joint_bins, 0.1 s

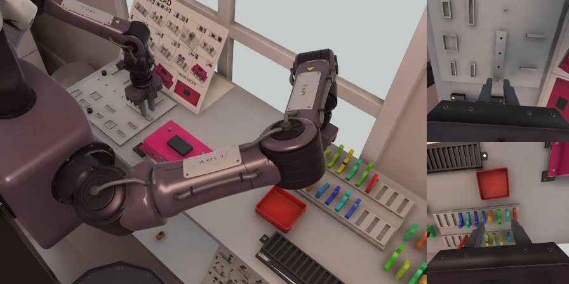R joints 111 40 -122 76 -77 20 123, 570 -309 184, 0 0 -100, -1 100 0, 55. L joints 94 44 -117 100 -66 -2 56, 465 214 48, 0 1 -100, 100 1 0, 23. Torso joints 823. Base. Camera -73 -594 1038, 46 44 -77, 69 -73 0

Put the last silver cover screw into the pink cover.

128 128 128 128 128 128 128 127 126 128 128 127 130 127 127 53 128 128 128 128
